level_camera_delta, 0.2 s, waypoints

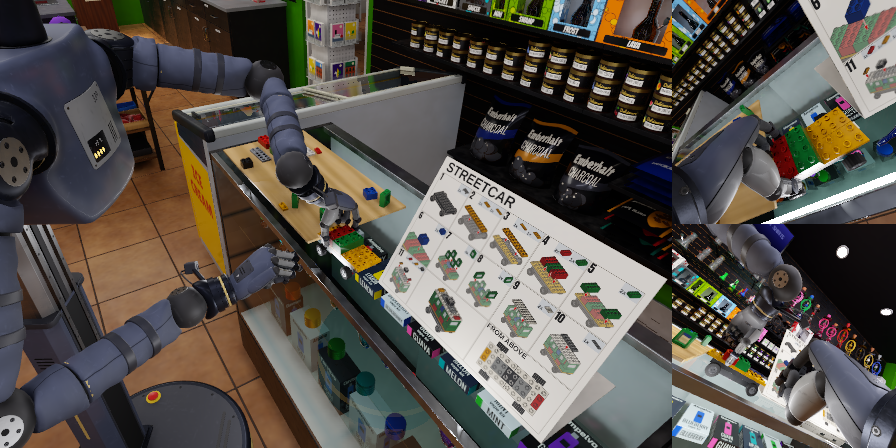R -77 601 696, 77 50 39, 45 -87 22, 0, tips 21 44 80, 18 47 124, 6 43 74, -10 40 66, -22 39 60. L 10 628 842, -1 100 -1, -82 -1 -58, 38, tips 15 -10 124, 16 -81 125, 6 -45 63, -10 -43 56, -22 -41 51. Base. Camera 674, 0 58 82, 100 0 0

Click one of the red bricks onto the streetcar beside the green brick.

R501500500t500501500i499501501m500500500r500500500l500500500 L500496500500500500485t504459490i504540489m500500500r500500500l500500500 B500500500
